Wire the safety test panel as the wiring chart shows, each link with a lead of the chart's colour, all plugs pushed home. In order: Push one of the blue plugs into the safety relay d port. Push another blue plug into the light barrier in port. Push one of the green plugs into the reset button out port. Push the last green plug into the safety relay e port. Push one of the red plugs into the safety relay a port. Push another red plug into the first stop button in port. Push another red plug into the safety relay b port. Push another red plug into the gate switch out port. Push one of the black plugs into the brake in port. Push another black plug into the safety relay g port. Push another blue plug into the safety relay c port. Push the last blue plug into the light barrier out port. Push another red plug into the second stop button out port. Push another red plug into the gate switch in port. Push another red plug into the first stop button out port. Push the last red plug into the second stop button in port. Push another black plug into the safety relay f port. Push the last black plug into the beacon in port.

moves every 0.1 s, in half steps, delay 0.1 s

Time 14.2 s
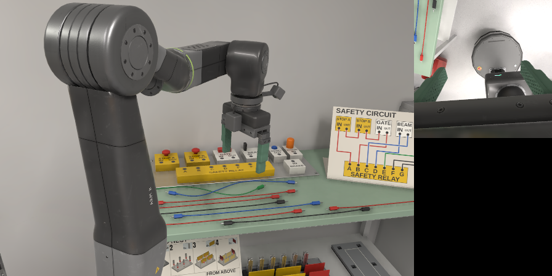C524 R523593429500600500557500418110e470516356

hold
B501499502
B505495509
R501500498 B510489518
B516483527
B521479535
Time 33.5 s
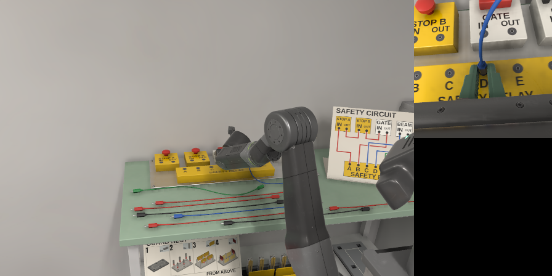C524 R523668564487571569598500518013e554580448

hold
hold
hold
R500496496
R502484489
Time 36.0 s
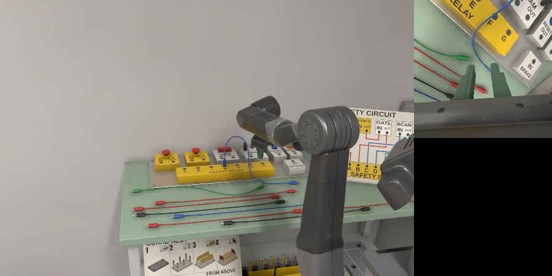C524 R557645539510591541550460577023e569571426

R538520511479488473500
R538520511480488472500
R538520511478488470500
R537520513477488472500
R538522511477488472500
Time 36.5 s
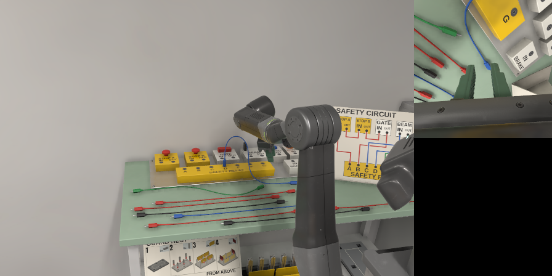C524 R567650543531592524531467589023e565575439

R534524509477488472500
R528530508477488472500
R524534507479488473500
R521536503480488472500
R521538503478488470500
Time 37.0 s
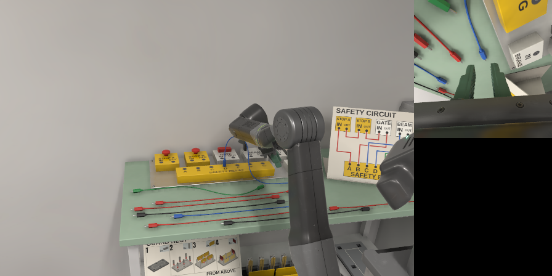C524 R575658545551585509513481597023e560581453

R520538505477488472500
R517536506479490476500
R515528502485492479500
R512518500489492484500
R507510500492496490500
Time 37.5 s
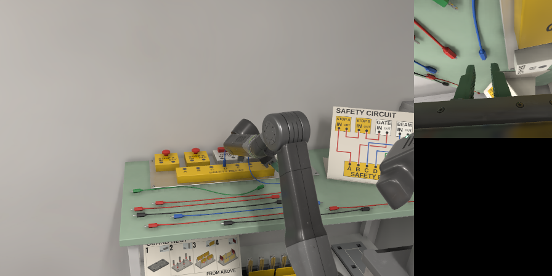C524 R579668547569572500502498600023e556588464

hold
R503500499500500500500
hold
hold
R513506498500498500500
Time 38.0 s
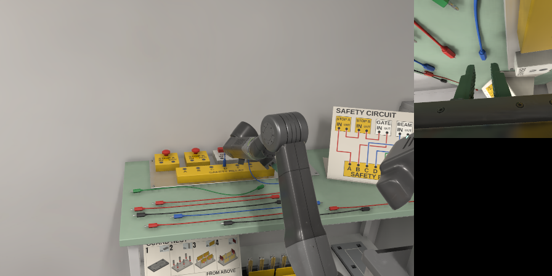C524 R580669547571571499500501600023e555589466

R527512498500496500500
R543522498500494500500
R550528498502494501500
R543532498502494501500
R527528498500496500500
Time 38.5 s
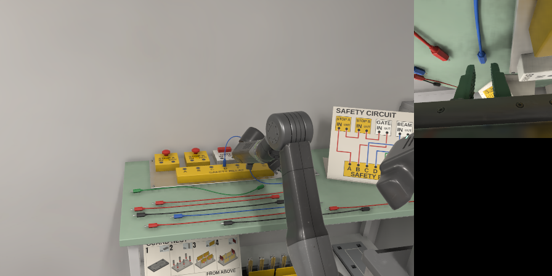C524 R589674547571571503496500600023e558589466

R513522498
R505516499
hold
hold
R501498498500500500477
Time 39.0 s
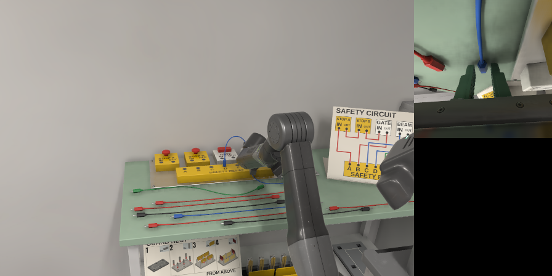C524 R592679547571571503495501600023e560590468

hold
hold
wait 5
R498498499
hold
hold
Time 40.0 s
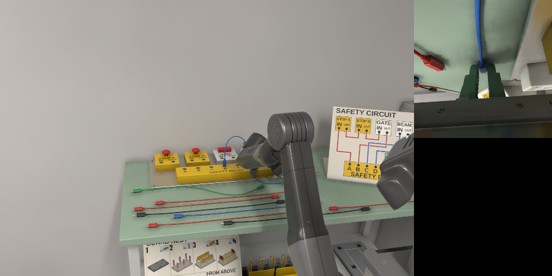C524 R592679547571571503495501600013e560590468

hold
R499488497
R498472499502500501500
R497454501506504506500
R495444504510510511500
R490442508513516517500
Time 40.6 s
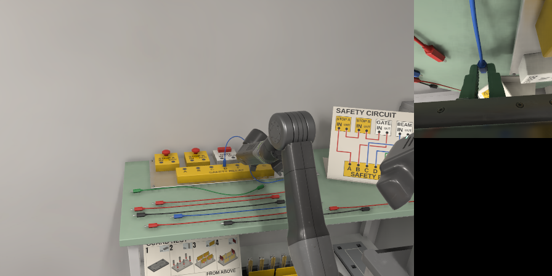C524 R591674547570572504496499600013e560588465

R486448512517518522500
R485450514518520525500
R485450514520522526500
R485450514520522526500
R485448514521522524500
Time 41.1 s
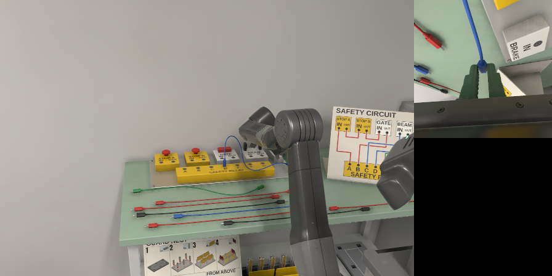C524 R588660551555584505515485598013e563584460

R484450516521522524500
R484452516521522527500
R481458516521520527500
R478468522520520526500
R469482528520522526500
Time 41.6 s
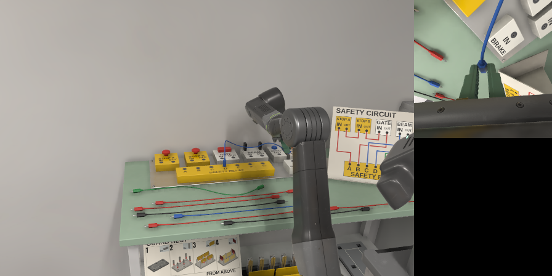C524 R583647555535593513539473588013e566582457

R465492535520522526500
R461496537522520525500
R461498537521520527500
R462496536521522527500
R464498537520522526500
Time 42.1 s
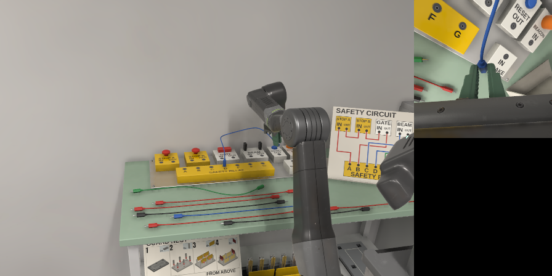C524 R574645565517595525562470572013e566583458

R461498537521520524500
R461498537522520525500
R461498537521522527500
R462498536521522527500
R463502534521520527500
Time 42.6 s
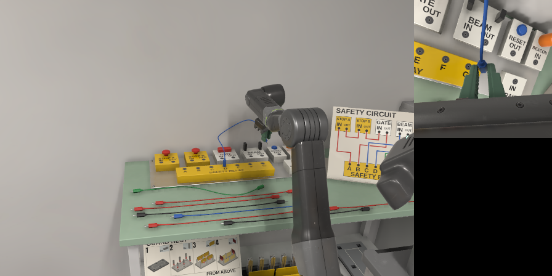C524 R563645575501591541582475552013e565583459

R467510532520520526500
R476524525521522524500
R480536518522522525500
R485542514522520525500
R488546512519520523500
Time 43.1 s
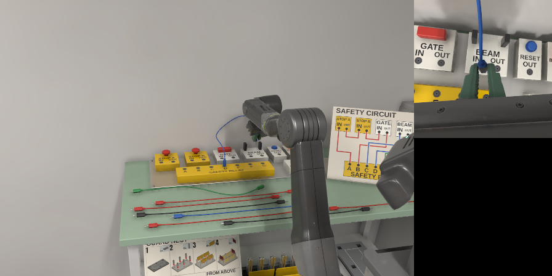C524 R555650584491581559594488531013e564583459

R490548508515516518500
R492544505511510513500
R497534501507506509500
R500522500
R501510498
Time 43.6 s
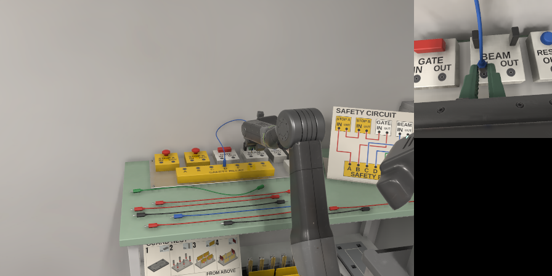C524 R553661586487571569598500517013e564584460

hold
hold
hold
R499502497
R499508497
R499512497
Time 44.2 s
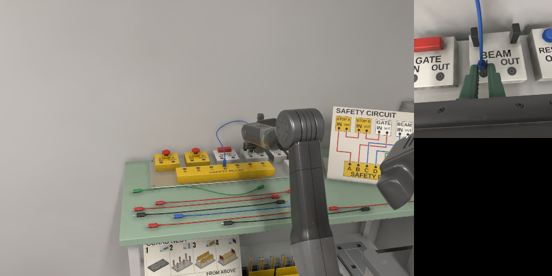C524 R553663586487571569598500517013e564584461

R501512498
R501516498
R501522498
R502526497
R502526497
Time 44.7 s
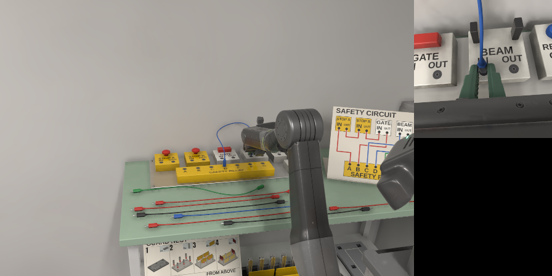C524 R553667586487570570598500517013e563585462

R501524498
R501520498
R501504498
R502496497
R502494497
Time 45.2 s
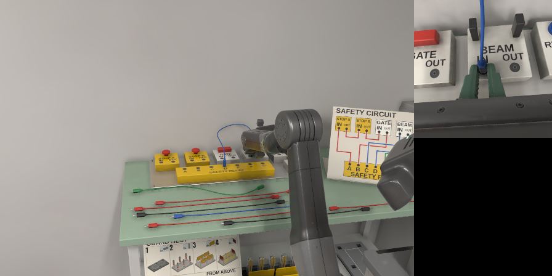C524 R553668586487570570598500518013e563586462

hold
hold
R500494496500500500510
hold
hold
R501496498
